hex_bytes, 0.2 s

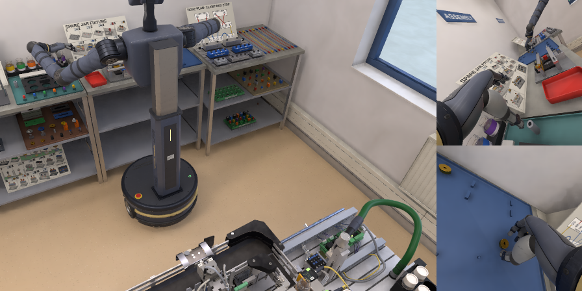R -244 1214 2438, -1 100 0, -22 0 98, 25, tips 15 19 125, 15 74 125, 6 43 74, -10 40 66, -21 39 60. L -853 1104 2038, 33 86 38, -56 50 -66, 96, tips 15 12 123, 21 -106 124, 4 -106 125, -13 -107 122, -28 -104 102. Base. Camera 1247, 5 65 76, 100 -8 0

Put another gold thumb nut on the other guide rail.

802805835800800800BE5800800800800800800800800800800800800800800800800800800800800800000800800800800800800800800800800800800800800800800800800
